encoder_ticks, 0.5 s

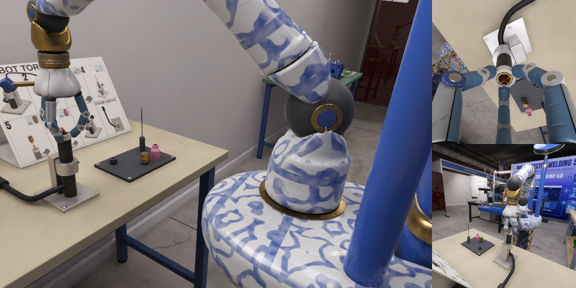R joints -25 40 -22 82 16 61 60, 586 99 174, 1 0 -100, 51 -86 0, 26, tips 0 -21 146, 19 10 146, -18 11 145. Torso joints 530. Camera -16 543 450, 40 -83 -38, -88 -46 7
1766,2498,1801,2981,2225,2744,2726,26,0,-21,146,19,10,146,-18,11,145,530

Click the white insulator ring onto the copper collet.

1765,2492,1799,2975,2222,2756,2729,30,0,-23,146,20,11,146,-20,11,146,531
